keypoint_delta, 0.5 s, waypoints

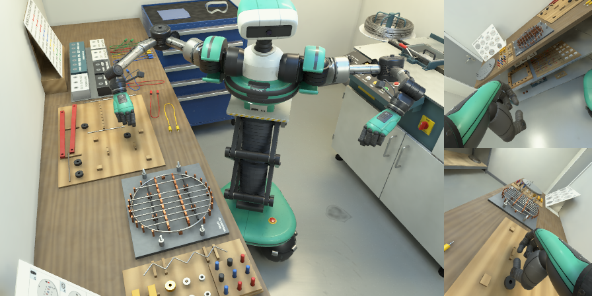R -356 876 1240, 11 99 -2, 34 -6 -94, 4, tips 18 33 106, 18 60 108, 7 44 74, -10 40 66, -21 39 59. L 516 771 987, -1 100 -1, 86 1 50, 5, tips 18 -32 106, 18 -61 108, 6 -44 74, -10 -41 66, -22 -39 59. Base. Camera 965, 1 63 78, 100 -1 0

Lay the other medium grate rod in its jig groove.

R404501670484500498482502507t500499500i500500500m500500500r500500500l500500499 L500500500504500502496500497t500501500i500501500m500500500r500500500l500500499 B500500500
